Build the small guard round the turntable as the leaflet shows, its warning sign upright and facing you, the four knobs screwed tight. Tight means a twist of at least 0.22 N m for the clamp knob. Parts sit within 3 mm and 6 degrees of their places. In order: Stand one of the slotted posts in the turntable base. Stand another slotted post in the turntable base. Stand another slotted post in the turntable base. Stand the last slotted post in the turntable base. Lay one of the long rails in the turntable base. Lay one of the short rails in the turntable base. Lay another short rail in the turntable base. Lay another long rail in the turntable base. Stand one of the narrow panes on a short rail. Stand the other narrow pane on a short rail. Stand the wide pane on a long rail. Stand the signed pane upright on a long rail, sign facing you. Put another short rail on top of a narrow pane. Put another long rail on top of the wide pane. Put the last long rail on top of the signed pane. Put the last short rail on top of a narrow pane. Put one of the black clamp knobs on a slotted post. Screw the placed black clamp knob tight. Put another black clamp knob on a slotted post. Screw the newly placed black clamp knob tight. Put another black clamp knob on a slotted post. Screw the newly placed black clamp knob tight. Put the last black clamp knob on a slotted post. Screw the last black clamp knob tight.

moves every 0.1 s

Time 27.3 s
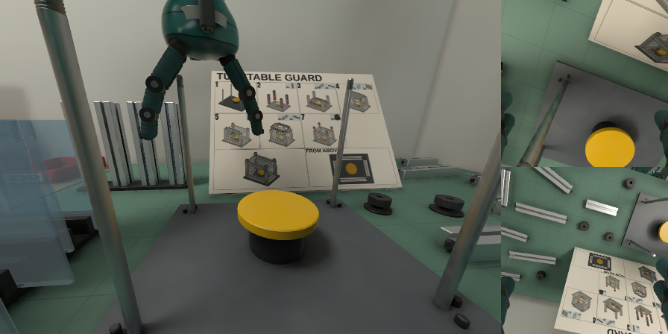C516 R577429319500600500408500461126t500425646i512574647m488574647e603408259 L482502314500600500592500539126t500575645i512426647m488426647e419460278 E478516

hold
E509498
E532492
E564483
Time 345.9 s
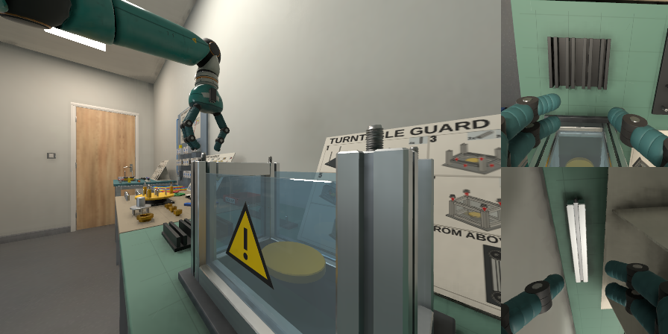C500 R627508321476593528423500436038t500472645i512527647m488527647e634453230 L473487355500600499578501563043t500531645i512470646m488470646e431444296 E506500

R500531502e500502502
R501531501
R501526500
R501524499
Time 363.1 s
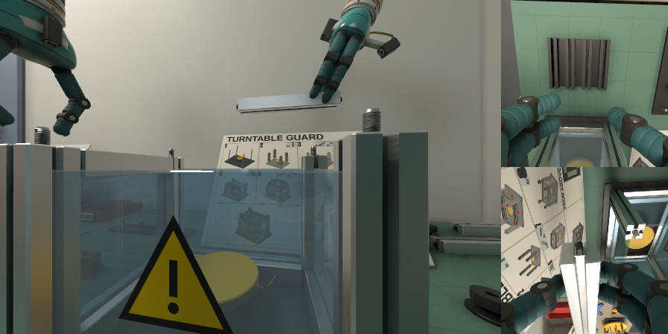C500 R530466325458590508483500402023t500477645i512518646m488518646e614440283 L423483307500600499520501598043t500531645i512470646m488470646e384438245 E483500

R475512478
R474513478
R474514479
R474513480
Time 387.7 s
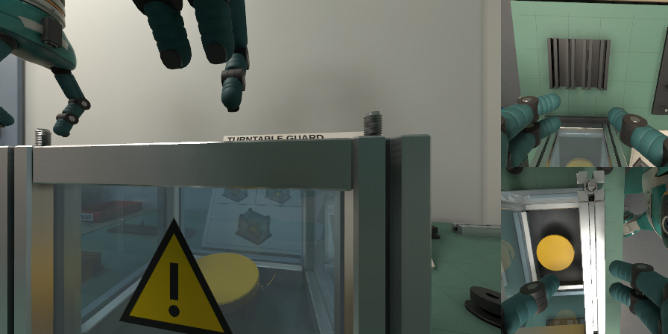C500 R493482277500600498482498402046t500468645i512531646m488531647e567424301 L423483307500600499520501598043t500531645i512470646m488470646e384438245 E483500

R543500515
R544501516
R544501515e549511487
R544500514
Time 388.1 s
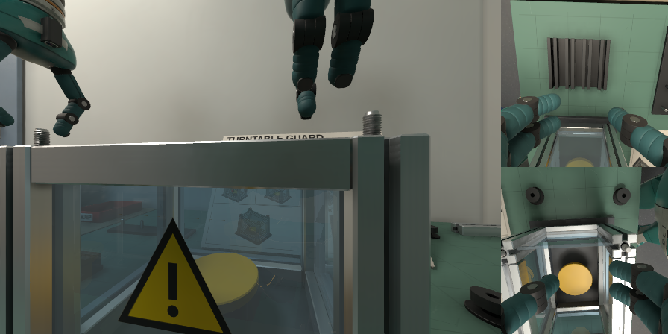C500 R514482284500600498482498402046t500468645i512531646m488531647e588430297 L423483307500600499520501598043t500531645i512470646m488470646e384438245 E483500

R544498513
R544499514501500499500
R543501514
R542502514
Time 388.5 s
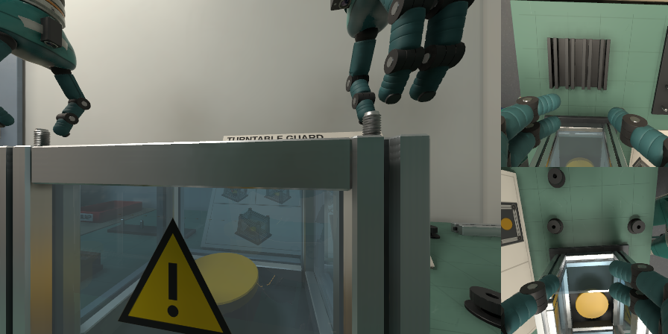C500 R534482290500600499482499402046t500468645i512531646m488531647e607437288 L423483307500600499520501598043t500531645i512470646m488470646e384438245 E483500

R543501514
R543500514
R544500513501501500500
R545499513
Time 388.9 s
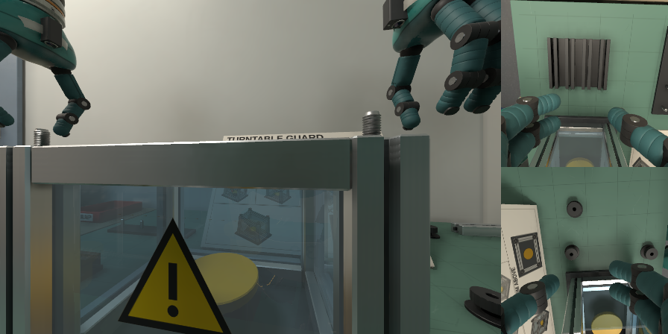C500 R553482295500600499482499402046t500468645i512531646m488531647e621444274 L423483307500600499520501598043t500531645i512470646m488470646e384438245 E483500

R545499513
R544502515
R543504518
R542507519e511511479
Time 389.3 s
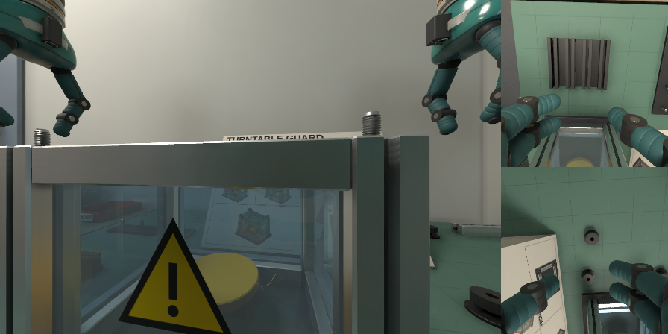C500 R572483302500600499481499402046t500468645i512531646m488531647e629449261 L423483307500600499520501598043t500531645i512470646m488470646e384438245 E483500

R541510520501499499500
R538512522
R536513523
R534514526
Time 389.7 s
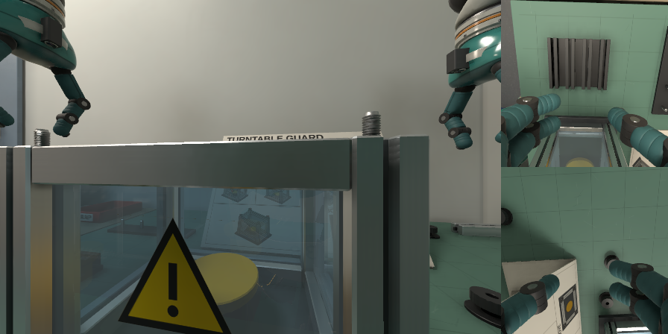C500 R590488311500600499482499402046t500468645i512531646m488531647e632452255 L423483307500600499520501598043t500531645i512470646m488470646e384438245 E483500

R534516528500499500500
R534516528
R535516527
R536516527
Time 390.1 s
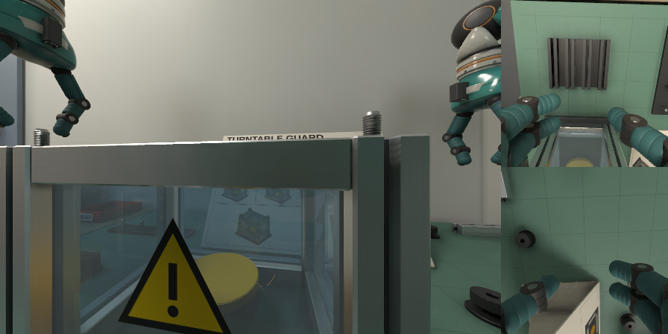C500 R605495323499600499483499401046t500468645i512531646m488531647e632452256 L423483307500600499520501598043t500531645i512470646m488470646e384438245 E483500

R535516527501499499500
R535516526
R535515525
R534515526
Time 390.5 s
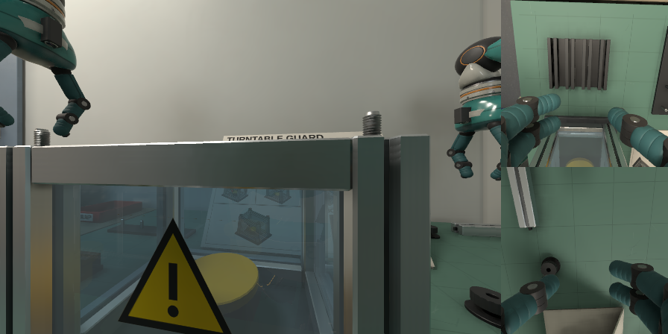C500 R619501333500600499484499401046t500468645i512531646m488531647e630451261 L423483307500600499520501598043t500531645i512470646m488470646e384438245 E483500

R534515527501499500500
R534516527
R533518526
R529521523
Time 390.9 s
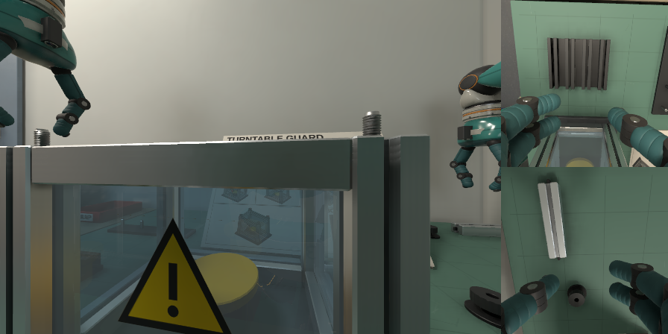C500 R637509345499600499485499401046t500468645i512531646m488531647e626452272 L423483307500600499520501598043t500531645i512470646m488470646e384438245 E483500

R524525519501499499500e487505525
R517528514
R511527510
R508526505
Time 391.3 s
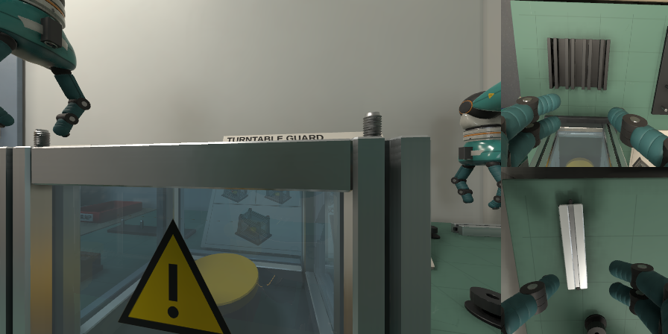C500 R645521351500600499486499401046t500468645i512531646m488531647e621455282 L423483307500600499520501598043t500531645i512470646m488470646e384438245 E483500

R506522505
R504517504
R502512503
R501506502
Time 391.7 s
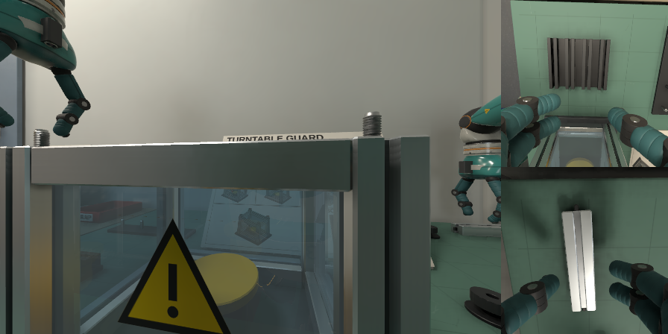C500 R647529353500600500486500401046t500468645i512531646m488531647e619459285 L423483307500600499520501598043t500531645i512470646m488470646e384438245 E483500

hold
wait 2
R500500500
R501502500
R501503500
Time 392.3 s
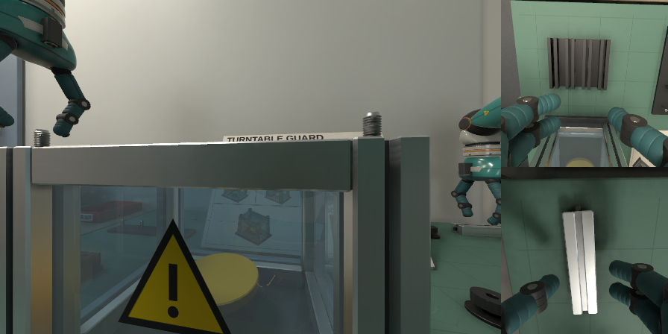C500 R647529353500600500486500401046t500468645i512531646m488531647e619459285 L423483307500600499520501598043t500531645i512470646m488470646e384438245 E483500

R501504501
R502505501
R502505500500499500500
R501505500
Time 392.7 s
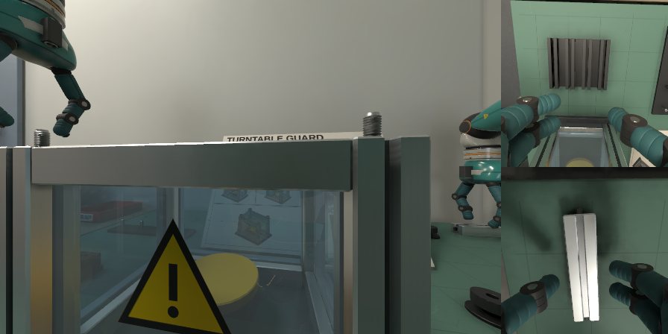C500 R648531353500600500487500401046t500468645i512531646m488531647e619460286 L423483307500600499520501598043t500531645i512470646m488470646e384438245 E483500

R500505501
R501505501
R501505500
R500505500
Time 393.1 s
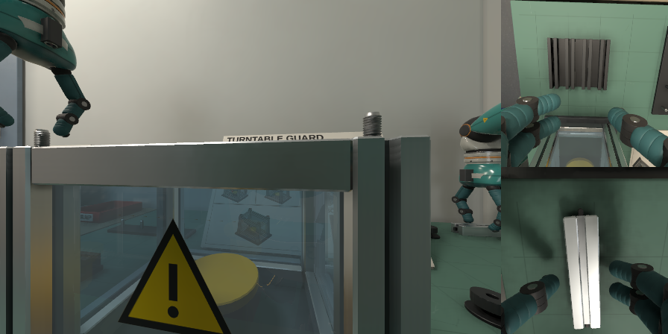C500 R648534354500600500487500401046t500468645i512531646m488531647e618461287 L423483307500600499520501598043t500531645i512470646m488470646e384438245 E483500

R499505500
R500506500
R501506500
R501505500
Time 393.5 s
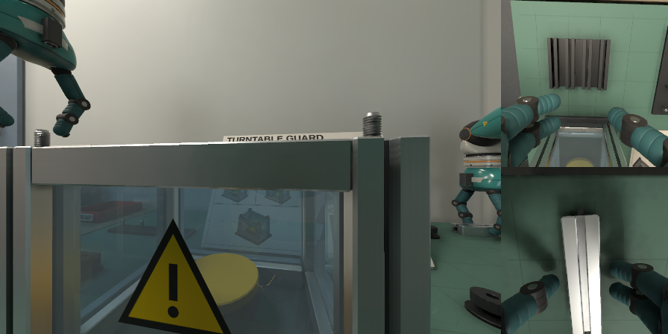C500 R648536354500600500487500401046t500468645i512531646m488531647e618462287 L423483307500600499520501598043t500531645i512470646m488470646e384438245 E483500

R500503500
R499502500
hold
hold
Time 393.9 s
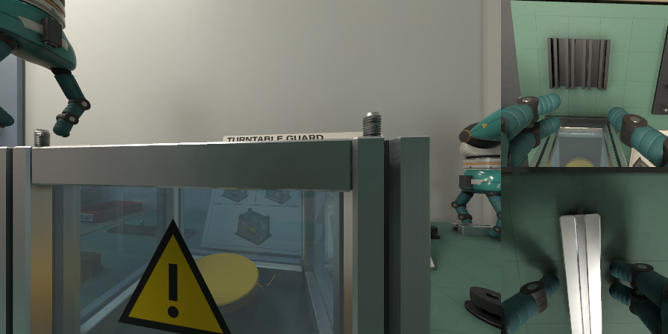C500 R648537354500600500487500401046t500468645i512531646m488531647e618463287 L423483307500600499520501598043t500531645i512470646m488470646e384438245 E483500

hold
Rt500504500i500495500m500495500
hold
Rt500504500m500495500
Rt500504500i500495500m500495500
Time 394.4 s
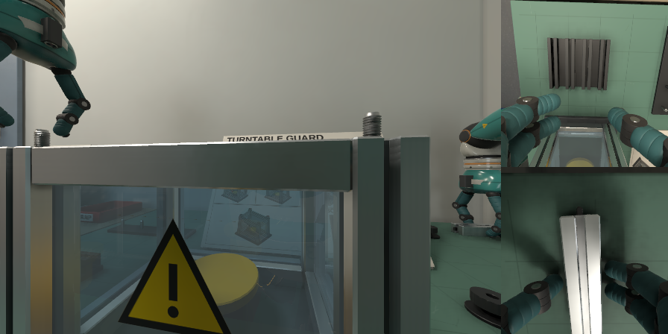C500 R648537354500600500487500401038t500471645i512526646m488527647e618463287 L423483307500600499520501598043t500531645i512470646m488470646e384438245 E483500

Rt500504500i500496500m500495500
Rt500504500i500496500m500495500
Rt500504500i500496500m500495500
Rt500504500i500496500m500495500
Rt500499500i500496500m500499500
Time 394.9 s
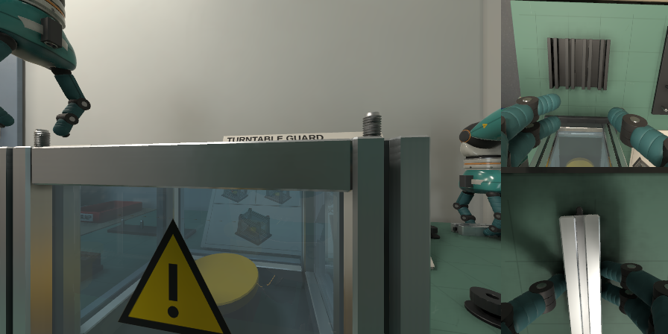C500 R648537354500600500487500401028t500476646i512521647m488521647e618463287 L423483307500600499520501598043t500531645i512470646m488470646e384438245 E483500

Rt500504499i500497499m500496499
Rt500515495i500490497m500489496
Rt500525490i500484494m500482493
Rt500526489i500481493m500480492
Rt500526488i500480492m500479491
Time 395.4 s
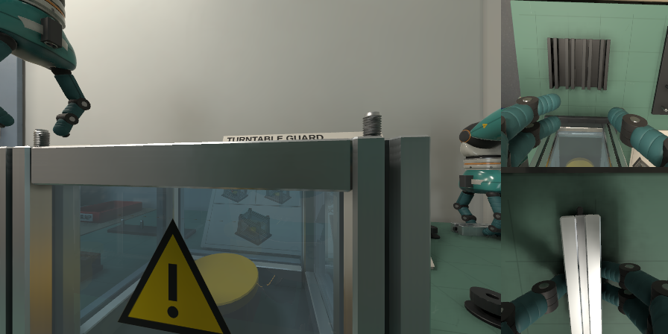C500 R648537354500600500487500401024t500479645i512520646m488520646e618463287 L423483307500600499520501598043t500531645i512470646m488470646e384438245 E483500

Rt500525489
hold
Rm500479492
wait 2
R501496500
R501491500
R501486500
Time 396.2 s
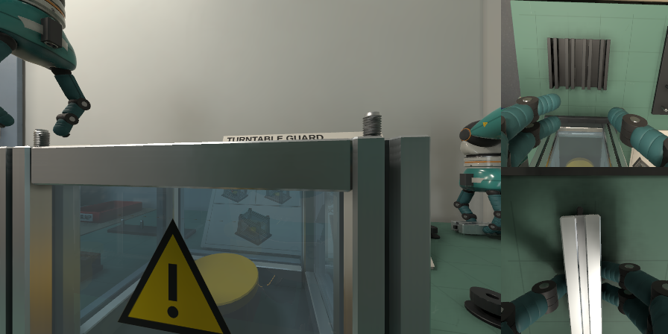C500 R648536354500600500487500401024t500479645i512520646m488520646e618462287 L423483307500600499520501598043t500531645i512470646m488470646e384438245 E483500

R500483499
R499478500
R498474499500499500500
R495473497500498500500
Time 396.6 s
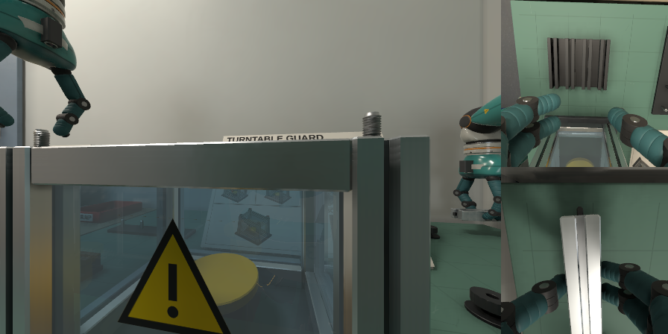C500 R648526353500600500487500401024t500479645i512520646m488520646e619459285 L423483307500600499520501598043t500531645i512470646m488470646e384438245 E483500

R490474493500496500500
R483476488500493500500
R476479482500490501500
R472481479500488501500
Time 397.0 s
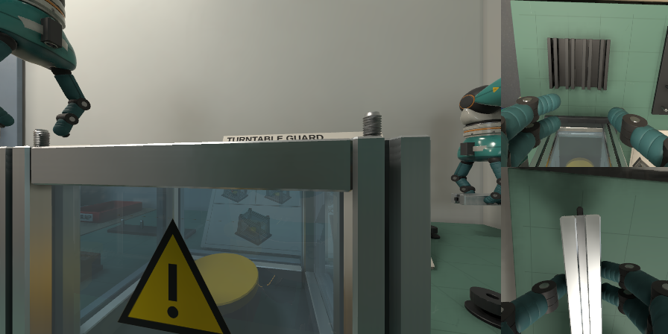C500 R641516348500600501498501400024t500479645i512520646m488520646e624453276 L423483307500600499520501598043t500531645i512470646m488470646e384438245 E483500

R470482477500487500500
R470484478500487500500
R471485479499488501500
R471485479499487501500
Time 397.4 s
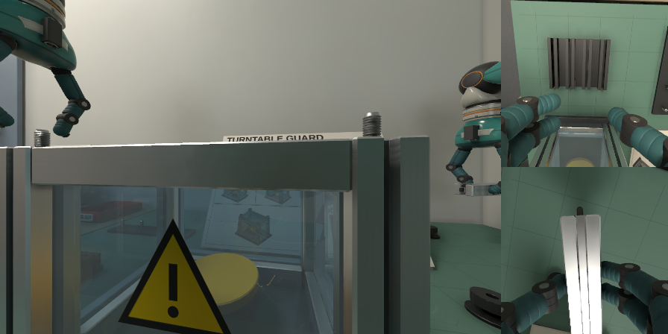C500 R628509339500600501517501401024t500479645i512520646m488520646e629451264 L423483307500600499520501598043t500531645i512470646m488470646e384438245 E483500

R470484479499487501500e507503484
R469484478500487500500
R468484479500487501500
R470485479499488501500
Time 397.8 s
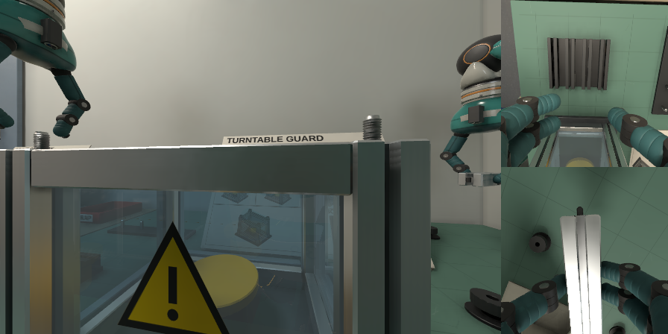C500 R614502329500600501536501407024t500479645i512520646m488520646e632453257 L423484307500600499520501598043t500531645i512470646m488470646e384438245 E483500

R470485479499487500500
R470486479499487500500
R471486479499487501500
R471485479500487501500
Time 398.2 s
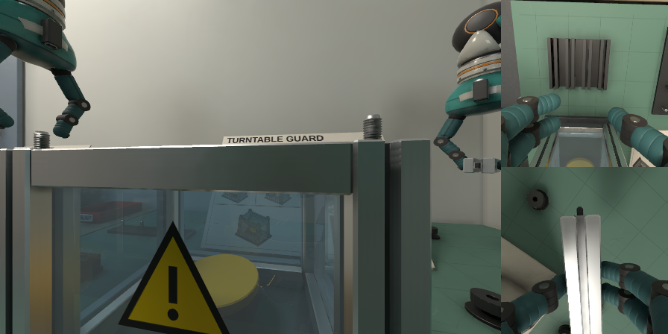C500 R601496320500600501553500415024t500479645i512520646m488520646e632453254 L423483307500600499520501598043t500531645i512470646m488470646e384438245 E483500

R471484479500487500500
R470484479499488500500
R470485480499488500500e498501507
R470485480500487501500
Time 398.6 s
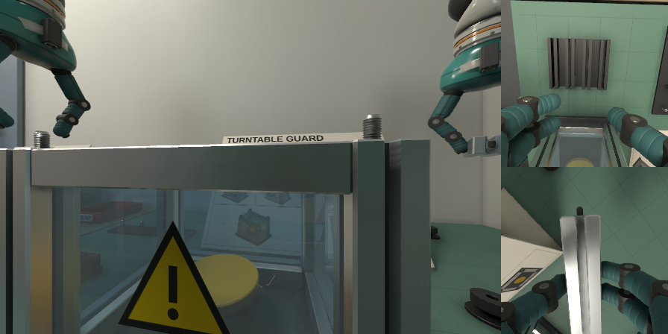C500 R588489311501600501569500427024t500479645i512520646m488520646e632453255 L423483307500600499520501598043t500531645i512470646m488470646e384438245 E483500

R470486480499487501500
R469487480499488500500
R467488482500489500500
R466490484500489501500
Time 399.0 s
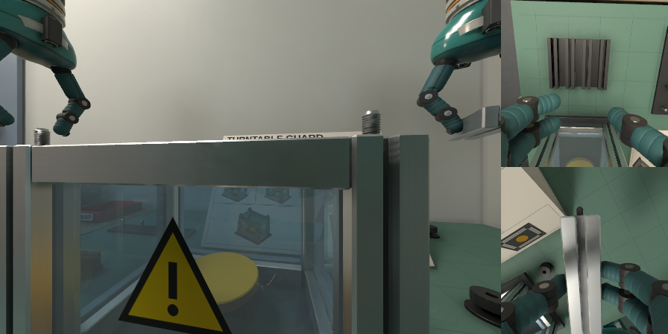C500 R574482303500600501581500441024t500479645i512520646m488520646e630450260 L423483307500600499520501598043t500531645i512470646m488470646e384438245 E483500

R465492485499489501500
R464494486499490500500
R464496487500491500500
R463499488500491501500
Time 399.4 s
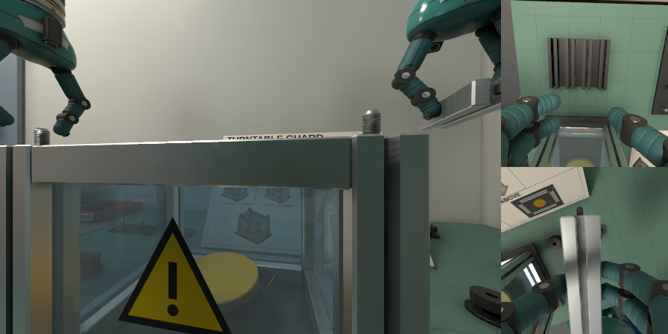C500 R559480297500600501589500454024t500479645i512520646m488520646e624445271 L423483307500600499520501598043t500531645i512470646m488470646e384438245 E483500

R462501489499491501500e479484525
R461500490499491500500e475483526
R460500490500491500500
R461500489500491500500
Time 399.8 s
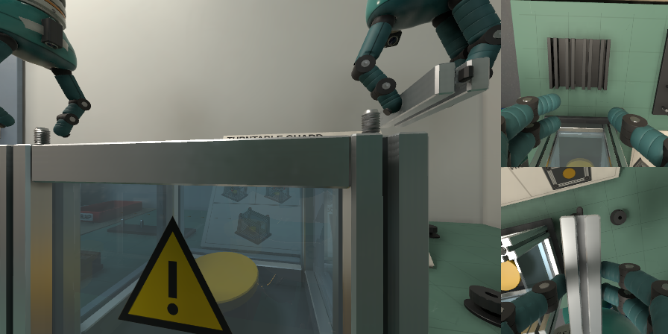C500 R541480292501600500594500467024t500479645i512520646m488519646e613438283 L423483307500600499520501598043t500531645i512470646m488470646e384438245 E483500

R462499488500492501500
R463500489500492501500
R465501491500492501500
R470504494500495500500
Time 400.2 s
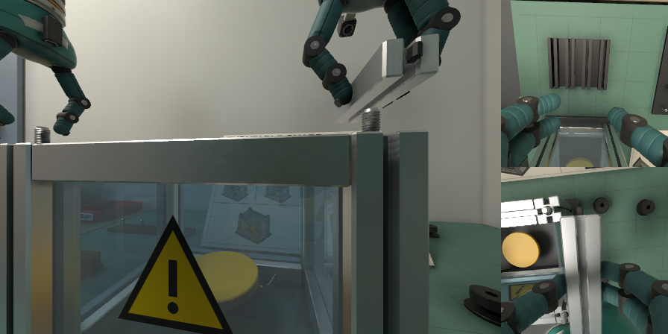C500 R525480288500600501598500479024t500479645i512520646m488519646e599432293 L423482307500600499520501598043t500531645i512470646m488470646e384438245 E483500

R477509497500497500500e478493511
R486512500
R494513501
R498513501
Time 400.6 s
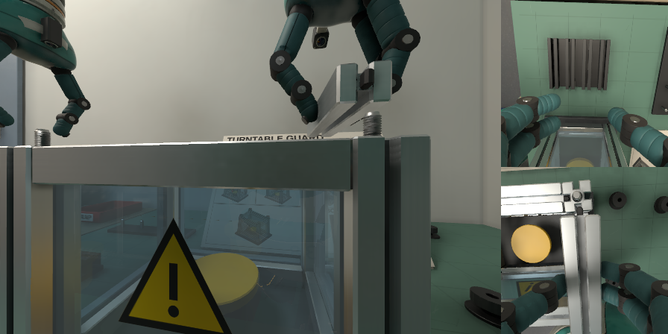C500 R518485287500600501598500482024t500479645i512520646m488519646e592432297 L423483307500600499520501598043t500531645i512470646m488470646e384438245 E483500

R500509501
R500505500
hold
hold
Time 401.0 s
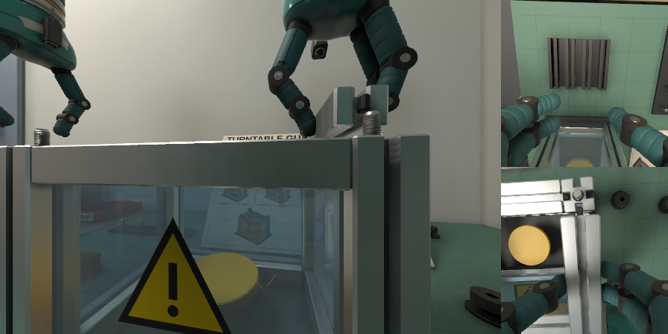C500 R518488287500600501598500482024t500479645i512520646m488519646e592433297 L423483307500600499520501598043t500531645i512470646m488470646e384438245 E483500

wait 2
R500500501
R500500502499500499500
R499501502
R499503501
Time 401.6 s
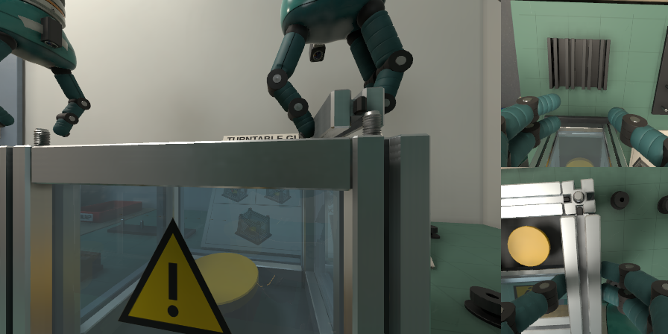C500 R518488288501600500598499482024t500479645i512520646m488519646e591433298 L423483307500600499520501598043t500531645i512470646m488470646e384438245 E483500

R501504500500500499500
R501504500
R500504500
R500504500
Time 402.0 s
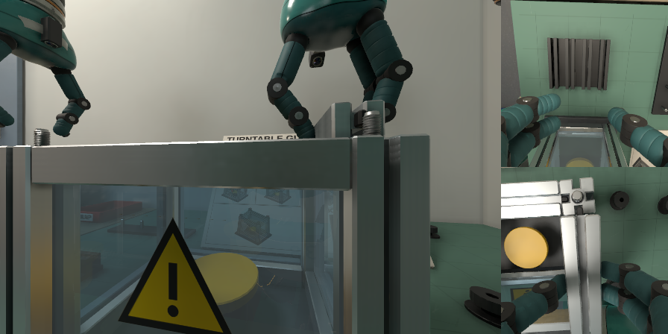C500 R518490288502600500598498482024t500479645i512520646m488519646e591433298 L423483307500600499520501598043t500531645i512470646m488470646e384438245 E483500

R500504500
R500504500
R500504500
R500504500
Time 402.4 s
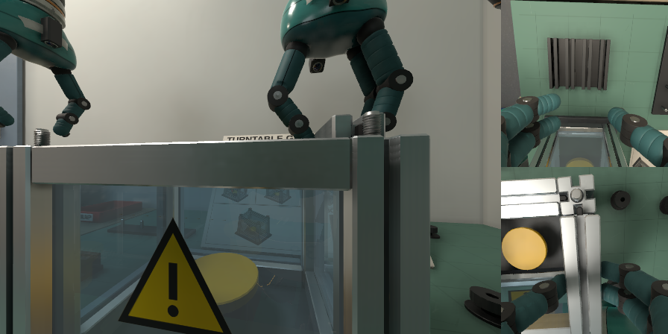C500 R518492288502600500598498482024t500479645i512520646m488519646e591434299 L423483307500600499520501598043t500531645i512470646m488470646e384438245 E483500

R500504500
R500504500
R500504500
R500504500
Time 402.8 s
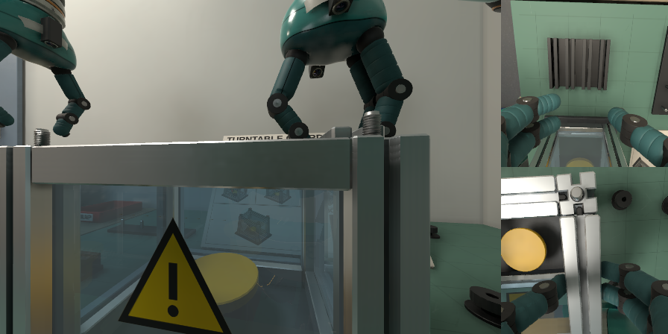C500 R518494288502600500598498482024t500479645i512520646m488519646e591435299 L423483307500600499520501598043t500531645i512470646m488470646e384438245 E483500

R500504500
R500505500
R500505499
R499504499
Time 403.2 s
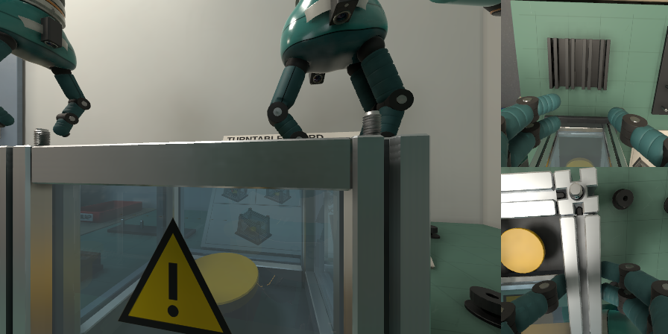C500 R518496288502600500598498482024t500479645i512520646m488519646e591436300 L423483307500600499520501598043t500531645i512470646m488470646e384438245 E483500

R499504500
R500504500
R500504500
R500500500
hold
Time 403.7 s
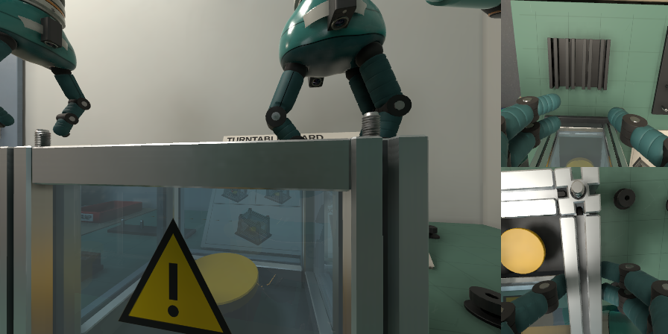C500 R518497288502600500598498482024t500479645i512520646m488520646e590436300 L423483307500600499520501598043t500531645i512470646m488470646e384438245 E483500

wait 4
Rt500514495i500488496m500488496
Rt500501500i500499500m500499500
Rt500499500i500501500m500501500
Rt500498500i500503500m500503500
Rt500497500i500503500m500503500
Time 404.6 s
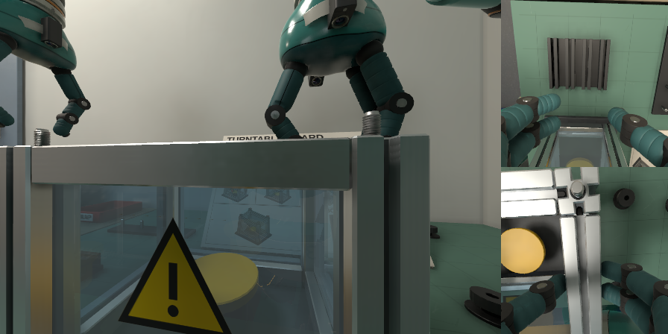C500 R518497288502600500598498482029t500476645i512522646m488522647e590436300 L423483307500600499520501598043t500531645i512470646m488470646e384438245 E483500

Rt500493500i500507500m500508500
Rt500491500i500508500m500509500
Rt500494500m500507500
hold
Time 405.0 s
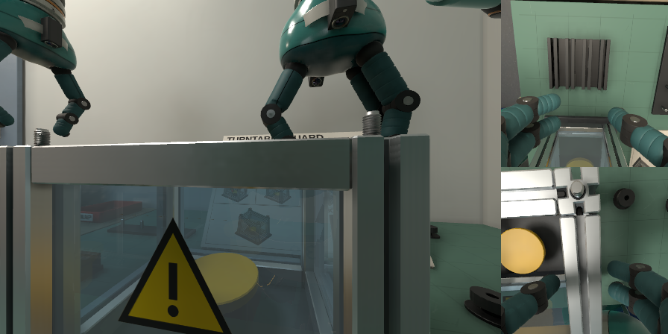C500 R518497288502600500598498482045t500468645i512530646m488531647e590436300 L423483307500600499520501598043t500531645i512470646m488470646e384438245 E483500

hold
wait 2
R500498500
R500494500
R500488500
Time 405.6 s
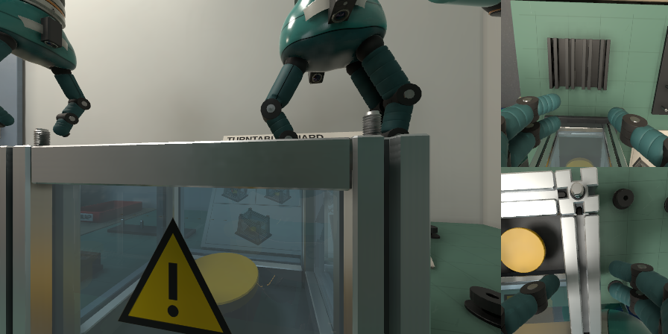C500 R518495288502600500598498482046t500468645i512530646m488531647e590436300 L423483307500600499520501598043t500531645i512470646m488470646e384438245 E483500

R501482500
R502478501
R504475502
R512478505
